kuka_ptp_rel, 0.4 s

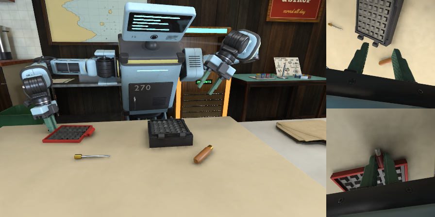R joints 113 108 -93 123 95 -76 117, 307 -490 14, 4 17 -99, -97 23 0, 13. L joints -39 131 84 100 -53 74 -138, 500 155 215, -4 -52 -85, 12 84 -52, 43. Torso joints 371. Base. Camera 1166 -177 373, -92 22 -32, 23 97 0

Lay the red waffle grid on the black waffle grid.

R: PTP_REL {A1 0.83, A2 -0.29, A3 0.48, A4 0.55, A5 -0.74, A6 -1.54, A7 0.90}
R: GRIP(0.0)
L: PTP_REL {A1 0.17, A2 -0.01, A3 0.09, A4 -0.04, A5 0.07, A6 0.13, A7 0.04}
SET_torso({t1 -1.2})
